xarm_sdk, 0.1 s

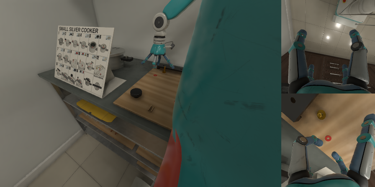R 310 -594 68, 0 0 -100, -9 100 0, 33, tips 0 -24 111, 96 0 109, 0 23 111, -93 0 111. L 301 297 158, 0 0 -100, -50 -87 0, 126, tips 0 73 123, 73 0 123, 0 -73 123, -73 0 123. Base. Head -60 38. Camera 119 -75 288, 39 -68 -62, -87 -50 0
right.set_servo_cartesian([309.8, -594.4, 67.8, 179.9, -0.1, -175.1])
right.set_gripper_position(222)
right.move_thumb(0.0, -23.6, 110.9)
right.move_index(95.7, 0.0, 108.9)
right.move_middle(0.0, 22.7, 111.1)
right.move_ring(-93.1, 0.0, 111.3)
left.set_servo_cartesian([301.0, 297.4, 157.6, -179.9, 0.1, -30.0])
left.set_gripper_position(850)
left.move_thumb(0.0, 72.7, 123.1)
left.move_index(72.8, 0.0, 123.1)
left.move_middle(0.0, -72.8, 123.1)
left.move_ring(-72.8, 0.0, 123.1)
base.move(0.0, 0.0, 0.0)
head.move(-59.9, 38.0)

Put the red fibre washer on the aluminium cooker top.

right.set_servo_cartesian([309.8, -593.5, 63.2, 179.9, -0.1, -175.1])
right.set_gripper_position(221)
right.move_thumb(0.0, -23.4, 110.8)
right.move_index(95.8, 0.0, 108.8)
right.move_middle(0.0, 22.6, 111.4)
right.move_ring(-96.2, 0.0, 108.3)
head.move(-59.8, 38.0)
